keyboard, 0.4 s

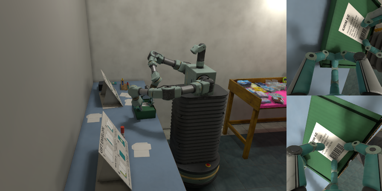R 35 811 1712, -34 94 -4, 94 34 9, 54, tips 0 -35 137, 31 18 137, -30 18 137. L -29 815 1600, 19 89 42, 46 -46 76, 0, tips 0 7 133, 5 -2 133, -5 -1 133. Base. Camera 896, 0 40 92, 100 0 0

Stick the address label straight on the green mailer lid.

R> a2 r11 s1 z3 thumb 0 1 -1 index -2 -2 -2 middle 2 -2 -3 L> z10
